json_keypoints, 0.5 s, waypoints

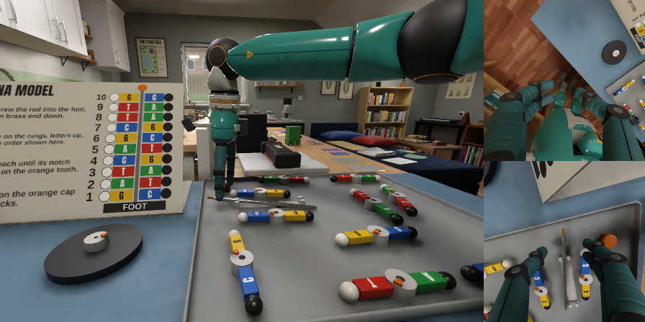R 589 -170 59, 3 4 -100, 89 -46 1, 56, tips 0 -36 153, 12 37 153, -12 37 154. L 364 248 346, -1 0 -100, 45 -89 0, 30, tips 0 24 146, 12 -23 147, -12 -23 147. Base. Head -24 15. Camera 191 -38 217, 88 -39 -26, -40 -91 0
{"right": {"points": [586.0, -174.7, 179.3, 555.4, -152.4, 59.2, 623.4, -187.4, 59.8], "thumb": [0.0, -36.4, 153.1], "index": [11.5, 37.0, 153.4], "middle": [-11.5, 37.4, 153.6]}, "left": {"points": [364.4, 248.2, 465.9, 374.9, 226.0, 345.8, 352.5, 270.6, 346.0], "thumb": [0.0, 24.0, 145.7], "index": [11.5, -23.0, 146.6], "middle": [-11.5, -23.0, 146.6]}, "base": [0.0, 0.0, 0.000], "head": [-0.416, 0.262]}

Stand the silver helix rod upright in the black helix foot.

{"right": {"points": [585.9, -174.6, 179.3, 524.4, -136.5, 58.9, 654.3, -203.3, 59.9], "thumb": [0.0, -76.0, 144.7], "index": [11.5, 73.7, 146.9], "middle": [-11.5, 74.1, 146.2]}, "left": {"points": [364.4, 248.2, 465.8, 375.1, 225.8, 345.8, 352.4, 270.8, 345.9], "thumb": [0.0, 24.0, 145.8], "index": [11.5, -22.6, 146.1], "middle": [-11.5, -22.6, 146.1]}, "base": [-0.1, -0.1, 0.000]}
